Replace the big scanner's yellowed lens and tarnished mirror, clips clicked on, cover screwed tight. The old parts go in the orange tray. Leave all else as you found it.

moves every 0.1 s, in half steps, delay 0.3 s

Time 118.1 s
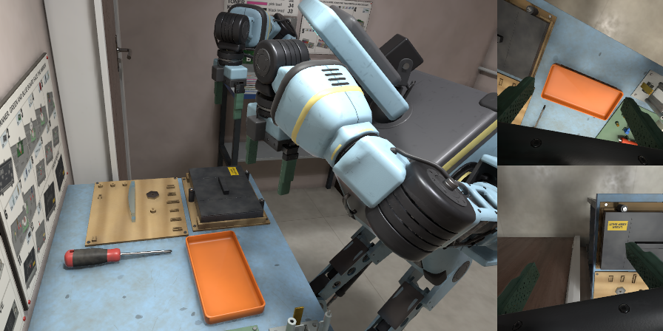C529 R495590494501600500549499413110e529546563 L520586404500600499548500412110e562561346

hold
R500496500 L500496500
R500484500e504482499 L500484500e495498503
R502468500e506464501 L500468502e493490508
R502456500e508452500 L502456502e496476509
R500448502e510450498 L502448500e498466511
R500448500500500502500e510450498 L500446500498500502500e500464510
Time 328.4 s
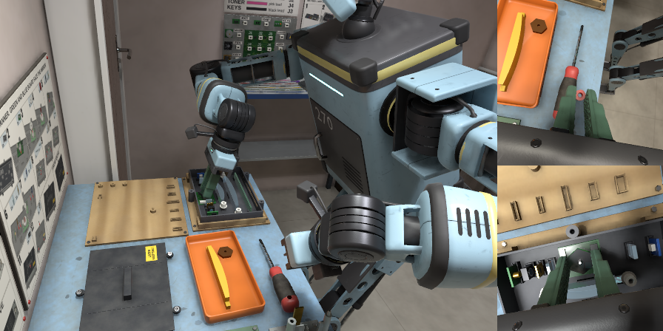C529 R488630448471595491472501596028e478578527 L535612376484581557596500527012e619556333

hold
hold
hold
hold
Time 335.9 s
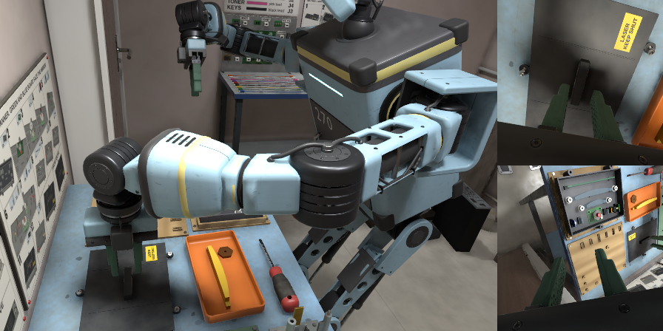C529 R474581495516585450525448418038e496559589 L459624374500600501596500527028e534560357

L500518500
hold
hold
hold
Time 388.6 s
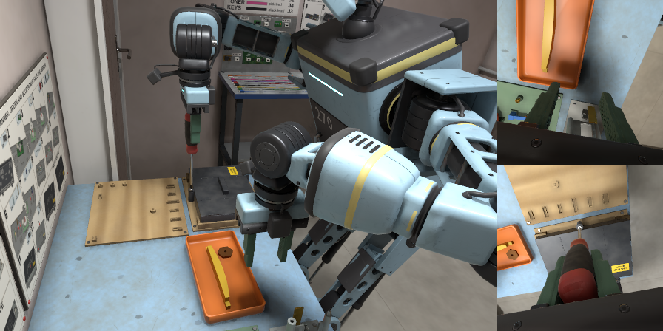C529 R480592447501600500480500598029e478538525 L520611373500600500596500527050e585558331

R497508496500594498500
R498500500500488500500
hold
hold
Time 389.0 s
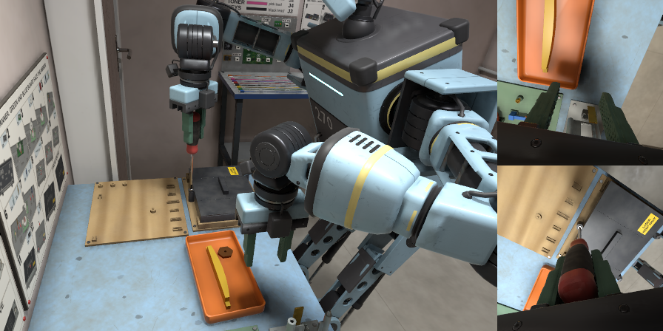C529 R480592446500600499558501581029e478535525 L520611373500600500596500527050e585558331

R500500500
hold
hold
R500504500
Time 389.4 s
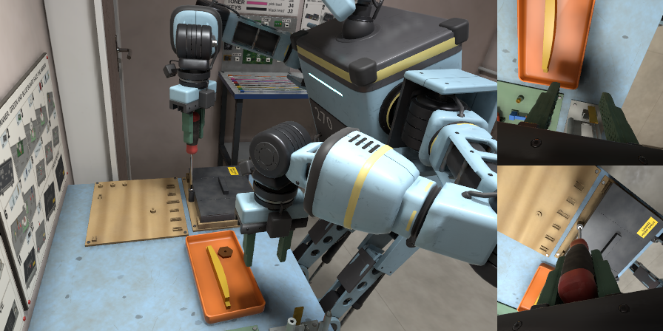C529 R479592446501600499547501588029e478536525 L520611373500600500596500527050e585558331

R500508500500504502500
R500508498500542500500
R497508496500584500500
R498508498500570500500
R498508500500532500500
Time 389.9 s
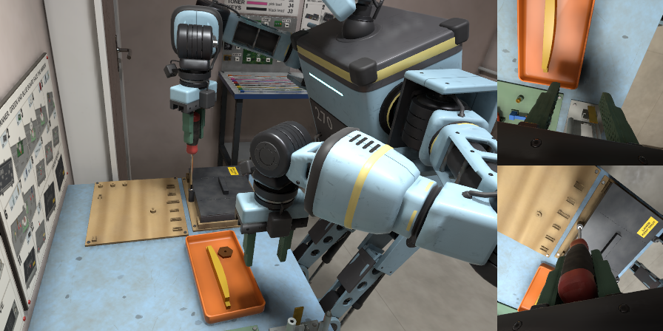C529 R480592446500600499548501588029e478535525 L520611373500600500596500527050e585558331

R498508500
hold
hold
hold
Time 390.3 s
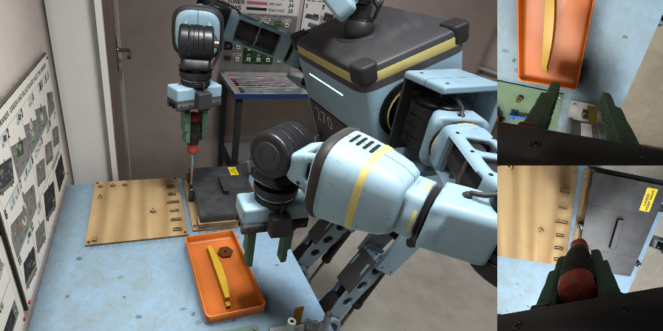C529 R480592446499600499578501563029e479534524 L520611373500600500596500527050e585558331

R498508500500510500500
R498508498500530498500
R498508498500550498500
R498508498500542500500
R498508500500522500500
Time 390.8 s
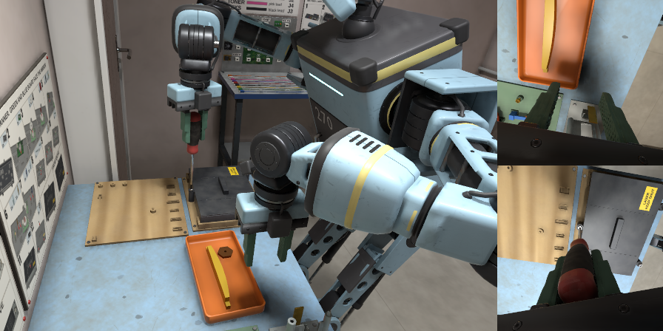C529 R479592446499600499580501560029e479534524 L520611373500600500596500527050e585558331

R498508500
hold
R498506500500506500500
R500498500500486500500
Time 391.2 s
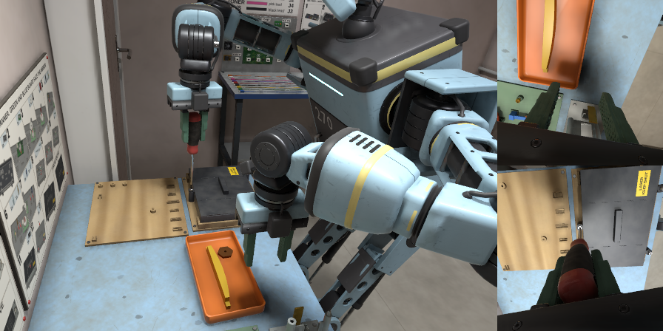C529 R479592446499600499590501544029e479533524 L520611373500600500596500527050e585558331

R500486502500464500500
R500484502500446500500
R500492502500438500500e498500502
R500500502500418500500
R500500502500396502500
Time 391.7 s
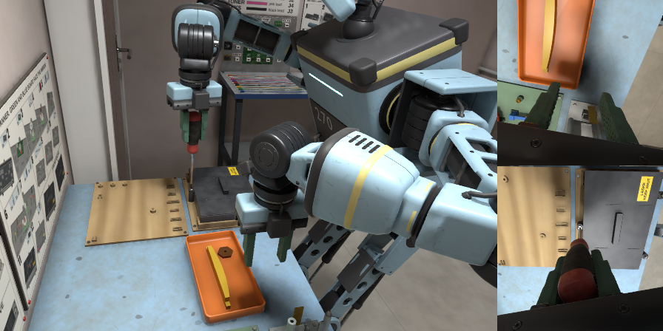C529 R479591446500600499584501555029e479533524 L520611373500600500596500527050e585558331

R501500504500386502500
R499502504500382502500
R499510504500384502500
R499522504500388502500e496520499
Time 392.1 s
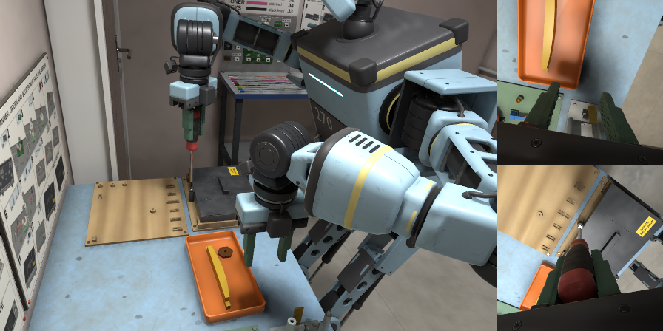C529 R479590446500600499538501593029e478535525 L520611373500600500596500527050e585558331

R498518500500426500500 L500502500
R500514500502470500500
hold
R500514500
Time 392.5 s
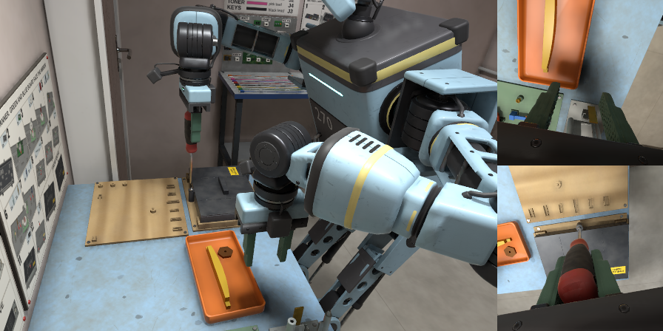C529 R479592447500600500455500589029e477539525 L520610373500600500596500527050e585557331

hold
hold
R500514500500506498500
R500514500500546498500
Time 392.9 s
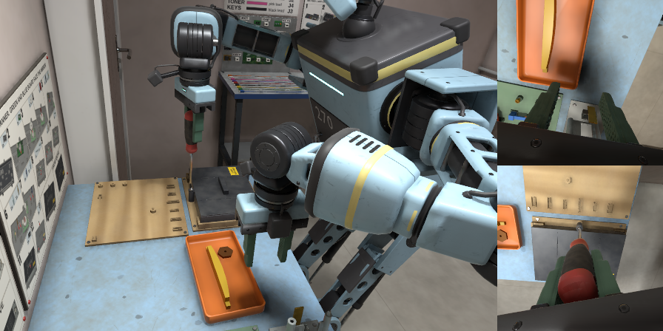C529 R479592447500600500444500583029e477539525 L520611373500600500596500527050e585557331

R502514498500586498500
R502514498500572498500
R500514500500532498500
R500514500
hold
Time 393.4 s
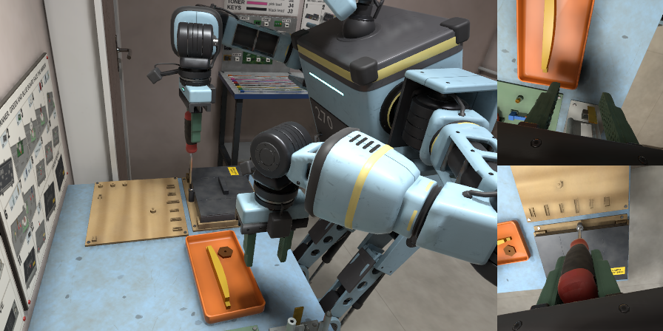C529 R479592447500600500472500596029e478538525 L520611373500600500596500527050e585557331

R500514500502506498500
R500514498502544498500
R502514498500588498500
R502514498500610498500
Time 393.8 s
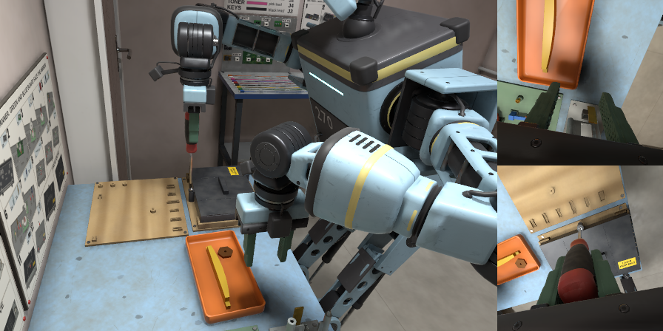C529 R479592447500600499485501599029e478538525 L520611373500600500596500527050e585557331

R500514498499616496500e504486497
R499514496501616496500e505484493
R500514498501612496500e504488497
R500514500500574498500e502494498
